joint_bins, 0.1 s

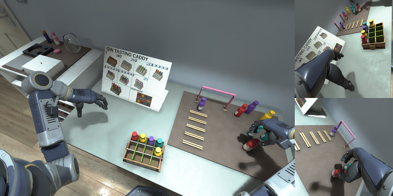R joints 54 20 -5 102 34 -99 -48, 402 -424 155, 0 1 -100, 98 19 0, 37, tips 15 21 124, 24 73 126, 6 73 125, -10 40 66, -21 39 59. L joints 43 29 -13 97 50 -115 -65, 428 299 183, 0 0 -100, -50 87 0, 96, tips 15 12 123, 21 -106 124, 4 -106 125, -13 -107 122, -28 -104 102. Torso joints 635. Base. Camera 109 9 710, 63 8 -78, 12 -99 0

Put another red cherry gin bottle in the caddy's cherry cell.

129 130 129 120 128 132 123 100 128 128 128 128 128 128 128 128 128 128 128 128 128 128 128 128 128 128 128 128 128 128 255 128 128 128 128 128 128 128 128 128 128 128 128 128 128 128 128 128 128 128
